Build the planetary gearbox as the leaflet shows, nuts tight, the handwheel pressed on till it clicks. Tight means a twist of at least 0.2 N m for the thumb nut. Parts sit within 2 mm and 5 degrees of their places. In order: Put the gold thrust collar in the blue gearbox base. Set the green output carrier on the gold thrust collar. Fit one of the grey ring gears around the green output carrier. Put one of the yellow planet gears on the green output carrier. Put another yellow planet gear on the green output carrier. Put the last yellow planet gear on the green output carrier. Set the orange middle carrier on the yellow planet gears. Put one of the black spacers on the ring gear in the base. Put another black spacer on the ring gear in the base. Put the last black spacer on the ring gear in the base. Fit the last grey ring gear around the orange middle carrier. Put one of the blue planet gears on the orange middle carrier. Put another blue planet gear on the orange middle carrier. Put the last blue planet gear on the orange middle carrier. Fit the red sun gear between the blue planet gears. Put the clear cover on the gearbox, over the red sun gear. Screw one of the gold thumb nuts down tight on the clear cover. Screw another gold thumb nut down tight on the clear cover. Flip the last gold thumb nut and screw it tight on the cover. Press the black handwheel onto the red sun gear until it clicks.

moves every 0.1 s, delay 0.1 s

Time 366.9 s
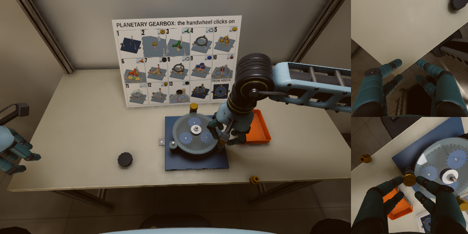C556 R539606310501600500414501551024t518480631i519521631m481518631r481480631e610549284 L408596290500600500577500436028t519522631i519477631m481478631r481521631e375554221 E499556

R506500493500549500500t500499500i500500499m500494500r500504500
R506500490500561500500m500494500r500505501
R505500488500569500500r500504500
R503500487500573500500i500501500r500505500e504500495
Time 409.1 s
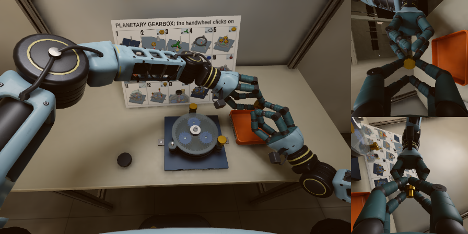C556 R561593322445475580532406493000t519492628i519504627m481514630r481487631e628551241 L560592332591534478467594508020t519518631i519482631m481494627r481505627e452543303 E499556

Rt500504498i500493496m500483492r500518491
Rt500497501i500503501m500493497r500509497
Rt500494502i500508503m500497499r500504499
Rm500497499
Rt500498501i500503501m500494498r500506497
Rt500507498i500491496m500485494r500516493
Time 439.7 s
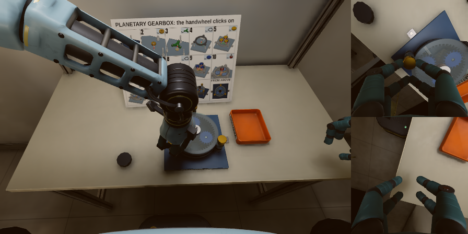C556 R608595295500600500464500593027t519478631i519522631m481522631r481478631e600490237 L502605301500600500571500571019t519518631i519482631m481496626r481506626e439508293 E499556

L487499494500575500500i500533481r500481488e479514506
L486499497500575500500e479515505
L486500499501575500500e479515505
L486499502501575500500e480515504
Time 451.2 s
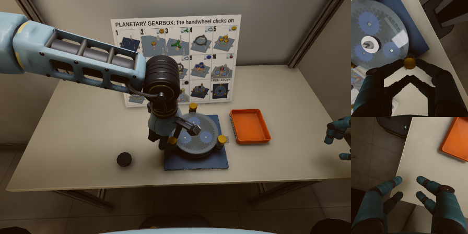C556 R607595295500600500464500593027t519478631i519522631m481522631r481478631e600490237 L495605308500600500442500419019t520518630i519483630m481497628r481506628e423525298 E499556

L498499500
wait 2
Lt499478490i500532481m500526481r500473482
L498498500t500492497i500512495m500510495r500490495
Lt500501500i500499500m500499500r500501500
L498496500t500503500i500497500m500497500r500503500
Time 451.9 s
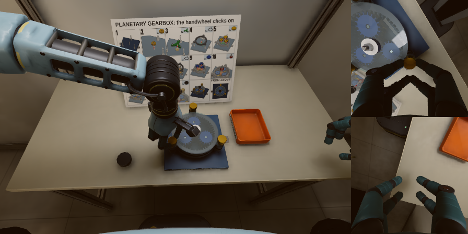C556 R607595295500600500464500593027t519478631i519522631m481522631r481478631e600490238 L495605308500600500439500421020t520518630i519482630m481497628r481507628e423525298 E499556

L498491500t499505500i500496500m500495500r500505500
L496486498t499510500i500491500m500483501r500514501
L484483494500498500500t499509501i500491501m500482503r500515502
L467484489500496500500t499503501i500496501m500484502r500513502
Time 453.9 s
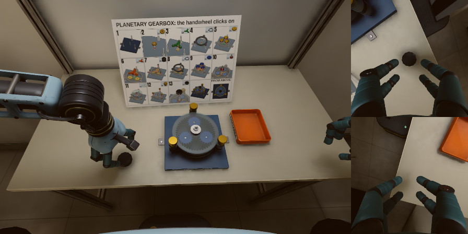C556 R608595295501600500464500593027t519478631i519522631m481522631r481478631e601490238 L461609298500600500452500412044t519531631i519470631m481470631r481530631e391528279 E499556

L499537499
L499535499
L499526499
L499518499
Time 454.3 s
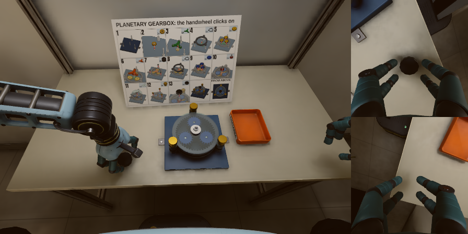C556 R608595295501600500464500593027t519478631i519522631m481522631r481478631e601490238 L461620298500600500453500412047t519532631i519468631m481468631r481532631e393533282 E499556

L500510499e500509502
L500505499e498508500
Le498508499
hold
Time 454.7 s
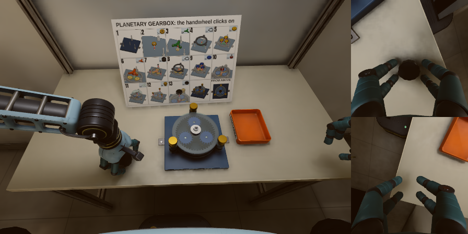C556 R608595295501600500464500593027t519478631i519522631m481522631r481478631e601490238 L461624298500600500452500412047t519532631i519468631m481468631r481532631e393536283 E499556

hold
hold
hold
L499500499
hold
L500500499
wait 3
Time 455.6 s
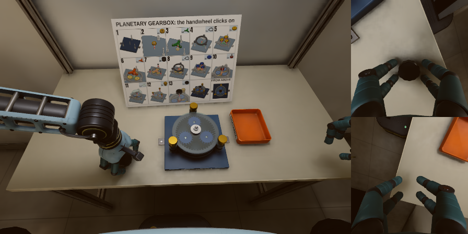C556 R608595295501600500464500593027t519478631i519522631m481522631r481478631e601490238 L461624298500600500452500412047t519532631i519468631m481468631r481532631e393537283 E499556

hold
hold
L500500499
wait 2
L500500499t500488500i500512500m500512500r500488500
Lm500513500
Lt500488500i500512500m500512500r500488500
Lt500495499i500507498m500508498r500492498
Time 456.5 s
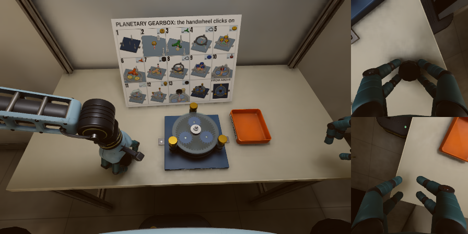C556 R608595295501600500464500593027t519478631i519522631m481522631r481478631e601490238 L461624298500600500452500412029t519522631i519477631m481477632r481523631e393537283 E499556

Lt500486494i500522491m500523490r500477491
Lt500476488i500535481m500537480r500464481
L500496499t500478490i500533483m500534482r500466483
L500489499t499480491i500531484r500469484
L503475500
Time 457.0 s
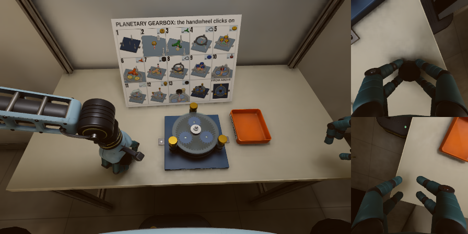C556 R608595295501600500464500593027t519478631i519522631m481522631r481478631e601490238 L461623298500600500452500412021t520518630i519480630m481480631r481519630e393537283 E499556

L507460502
L520450506i500532484
L537449511
L553455516e544474530
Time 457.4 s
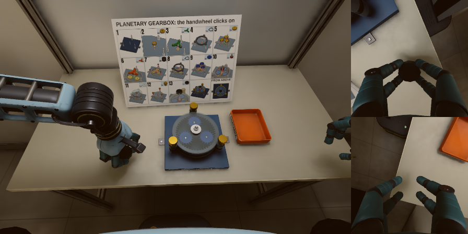C556 R608595295501600500464500593027t519478631i519522631m481522631r481478631e601490238 L465611300500600501453501412021t520518630i519481630m481480631r481519630e394533282 E499556

L565462519e557476535
L571469521
L573474521
L573479521
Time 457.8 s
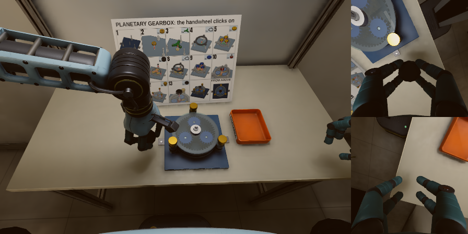C556 R608595295501600500464501593027t519478631i519522631m481522631r481478631e600490238 L485599306499600500453499412021t519518630i519481630m481480630r481518630e409525292 E499556

L573483521
L568490519e566501514
L559497517
L543504512
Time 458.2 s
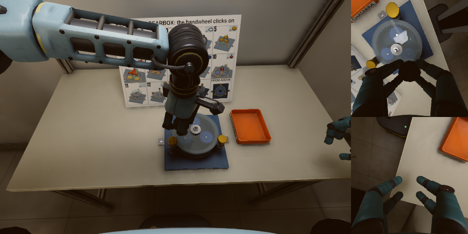C556 R608595295501600500464501593027t519478631i519522631m481522631r481478631e600490237 L508594313499600499452499412021t519518630i519481630m481480630r481518630e432524300 E499556

L525510507
L510511503
L502509501
L499505500
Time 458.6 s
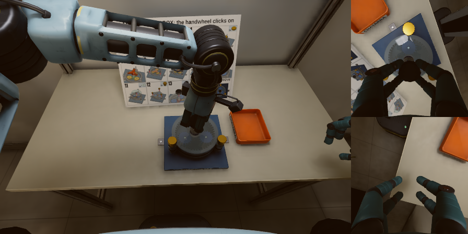C556 R607595295501600500464500593027t519478631i519522631m481522631r481478631e600490237 L517597315500600500452499412021t519519630i519481630m481481630r481518630e443526301 E499556

Lt499480491i501531483m501533482
hold
hold
L499500499
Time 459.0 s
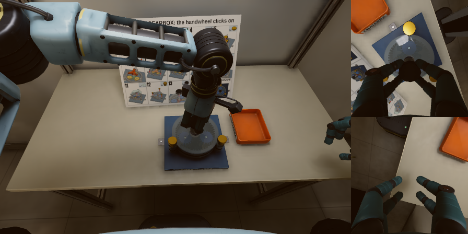C556 R608595295500600500464500593027t519478631i519522631m481522631r481478631e600490237 L517598315500600500452500412021t520519630i519481630m481481630r481517630e443527301 E499556

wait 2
L499500499
L500502499
L500504500
L500505500
L499506499
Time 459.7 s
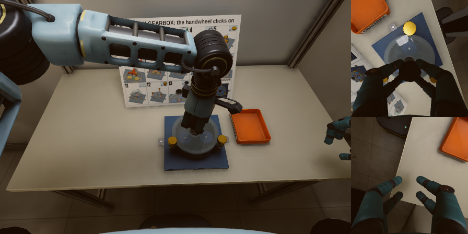C556 R608595295500600500464500593027t519478631i519522631m481522631r481478631e600490237 L517599316500600500452500412021t520519630i519482630m481481630r481517629e443527301 E499556

L499507499
L499507499
L499507499i501531483m501533482r501473486
L499507499
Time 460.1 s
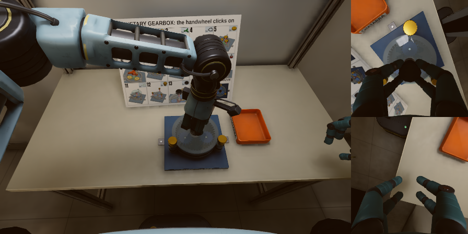C556 R608595295501600500464500593027t519478631i519522631m481522631r481478631e600490237 L517601316500600500452500412021t520519630i519482630m481481630r481517629e443528302 E499556

L499507499
L499507498t499479491i501531483m501533482r501472485
L499507498i501531483m501533482r501471485
L499507499499500500500i501532483m501533482r501471485
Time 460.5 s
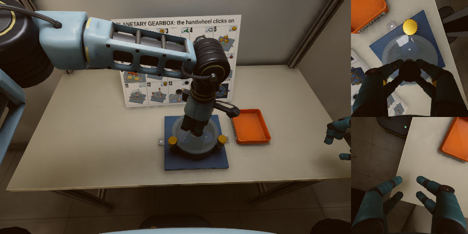C556 R608595295501600500464500593027t519478631i519522631m481522631r481478631e600490238 L517602316500600501452501412021t520519630i519482630m481481630r481518630e444529302 E499556

Li501532483m501534482r501470485
Lt499479490i500532482r500468482
hold
hold
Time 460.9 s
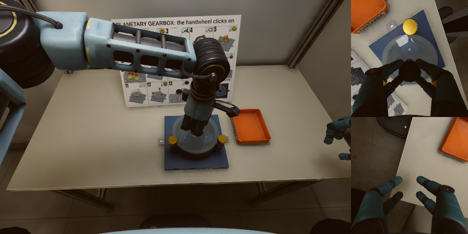C555 R608595296501600500464500593027t519478631i519522631m481522631r481478631e601490238 L517602316500600500452500412021t520518629i519481630m481481630r481518630e444529303 E499556

L500501498i500533482m500534481
L500497498t498478490i500534481m500535480r500466481
L500496498
hold
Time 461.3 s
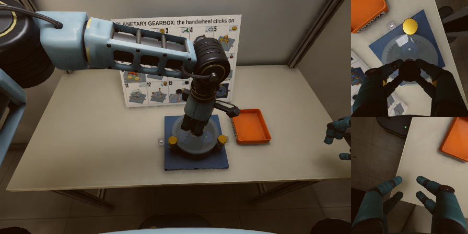C556 R608595295501600500464501593027t519478631i519522631m481522631r481478631e601490238 L517602316500600500452500412021t520518629i519481630m481481630r481519630e444529302 E499556

hold
hold
L500496498
L500495498
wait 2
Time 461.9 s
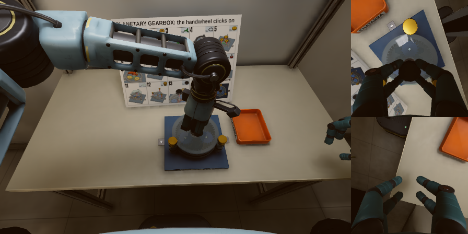C556 R608595295501600500464501593027t519478631i519522631m481522631r481478631e600490237 L517602315500600500452500412021t520518629i519481630m481481630r481519630e444529302 E499556

L500499498
L500504498
L500506498
L500508498
L500509498
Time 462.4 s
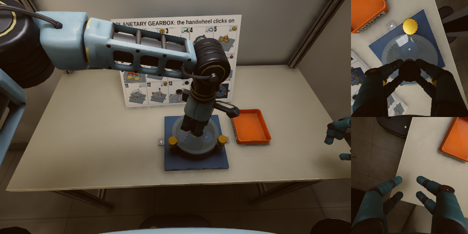C556 R608595295501600500464500593027t519478631i519522631m481522631r481478631e601490237 L517602316500600500452500412021t520518629i519481630m481481630r481519630e444529302 E499556

hold
hold
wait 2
L499504498
L499500499
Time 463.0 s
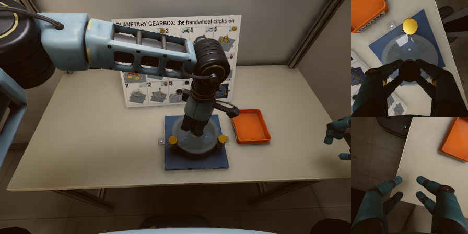C555 R608595296501600500464500593027t519478631i519522631m481522631r481478631e601490238 L517603316500600500452500412021t520518629i519481630m481481630r481519630e444530303 E499556

L499497499
L499495499
L499495498
hold
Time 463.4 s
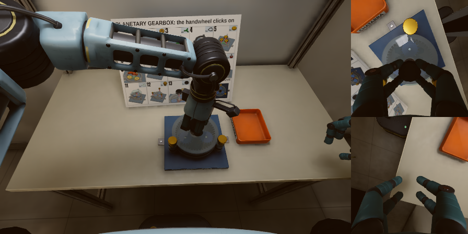C556 R608595295500600500464501593027t519478631i519522631m481522631r481478631e600490237 L517602316500600500452500412021t520518629i519481630m481481630r481519630e443529302 E499556

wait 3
L499498498t499489496i500519493m500519493r500481493
L499499498t500500499i500500499m500501500r500500499
Lt500502500i500498500m500498500r500502500
Lt500504500i500496500m500496500r500504500
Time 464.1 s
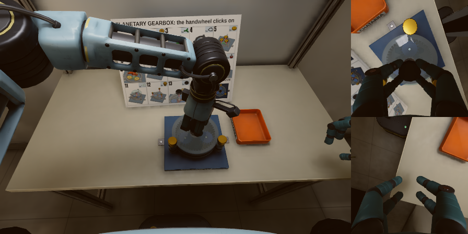C556 R608595295501600500464500593027t519478631i519522631m481522631r481478631e600490237 L517602316500600500452500412023t520519630i519480630m481480631r481520630e443529302 E499556

Lt499511501i500490500m500489500r500510500
L499498499t499514501i500488500m500487500r500513500
L499492499t498511501i500489500m500488500
L497485499t499504501i500495501m500495500r500505501
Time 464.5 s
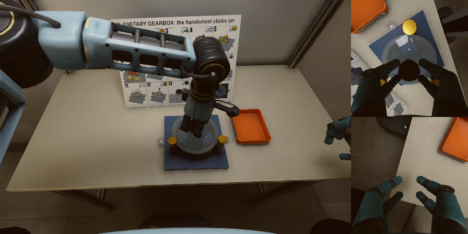C556 R608595295500600500464500593027t519478631i519522631m481522631r481478631e600490237 L517602316500600500452500412041t520529630i519472630m481472631r481528630e443529302 E499556

L488476497
L474471493500499500500e475482494
L455474488500495500500e457481491
L439482484500491500500e442483486
